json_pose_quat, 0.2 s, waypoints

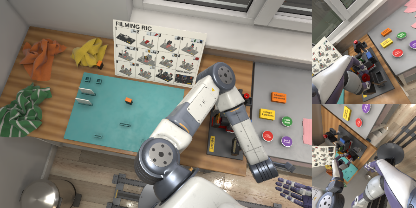R 365 -130 278, -47 88 4, 19 15 -97, 96, tips 15 -12 123, 21 106 124, 4 106 125, -13 107 122, -28 104 102. L 401 44 164, 0 0 -100, -75 -66 0, 20, tips 15 -28 124, 24 -62 126, 7 -63 125, -10 -40 66, -21 -39 60. Base. Camera 38 188 1139, 21 23 -95, 74 -68 0
{"right": {"position": [0.365, -0.130, 0.278], "rotation": [0.716, -0.647, -0.247, 0.090], "gripper": 0.096, "thumb": [0.015, -0.012, 0.123], "index": [0.021, 0.106, 0.124], "middle": [0.004, 0.106, 0.125], "ring": [-0.013, 0.107, 0.122], "little": [-0.028, 0.104, 0.102]}, "left": {"position": [0.401, 0.044, 0.164], "rotation": [0.001, 0.911, -0.412, 0.000], "gripper": 0.020, "thumb": [0.015, -0.028, 0.124], "index": [0.024, -0.062, 0.126], "middle": [0.007, -0.063, 0.125], "ring": [-0.010, -0.040, 0.066], "little": [-0.021, -0.039, 0.060]}, "base": [0.000, 0.000, 0.000]}

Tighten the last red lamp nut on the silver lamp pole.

{"left": {"position": [0.400, 0.045, 0.164], "rotation": [0.001, 0.790, -0.613, 0.000], "gripper": 0.016, "thumb": [0.015, -0.032, 0.123], "index": [0.024, -0.059, 0.125], "middle": [0.007, -0.062, 0.125]}}
